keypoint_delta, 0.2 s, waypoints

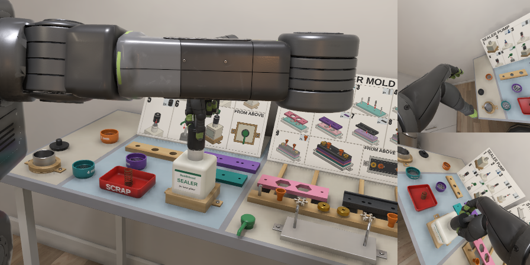R 12 337 879, 0 100 0, -21 0 98, 32, tips 13 24 124, 25 70 125, 7 71 125, -10 43 56, -22 42 51. L -312 45 1026, 0 100 0, -2 0 -100, 96, tips 15 12 123, 21 -106 124, 4 -106 125, -13 -107 122, -28 -104 102. Camera 516, 2 36 93, 100 -5 0

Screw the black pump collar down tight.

R500499500496500515504500486t512538484i497482494m499482494r500500500l500500500 L500500500
